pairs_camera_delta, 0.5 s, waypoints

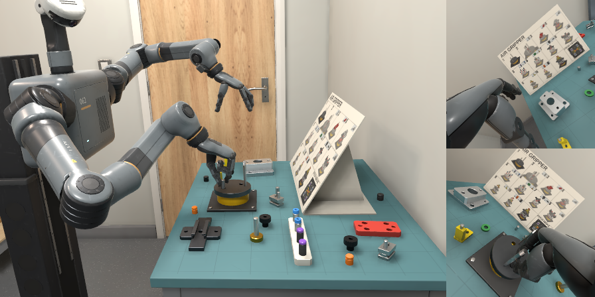R -1 89 1071, 7 96 29, 99 -9 5, 0, tips 16 36 123, 24 57 125, 6 45 63, -14 43 56. L 39 -147 1349, 6 96 29, -99 3 11, 96, tips 17 13 122, 29 -106 123, 6 -107 125, -18 -107 121. Base. Camera 467, -6 -96 -28

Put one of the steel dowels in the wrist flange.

R: position x=+1 y=+5 z=+2 thumb thumb_x=+5 thumb_y=+15 thumb_z=-5 index index_x=-1 index_y=-16 index_z=-6 middle middle_x=+0 middle_y=+0 middle_z=+0 ring ring_x=+0 ring_y=+0 ring_z=+0 | base forward=+0 left=+0 turn_left=+0.0
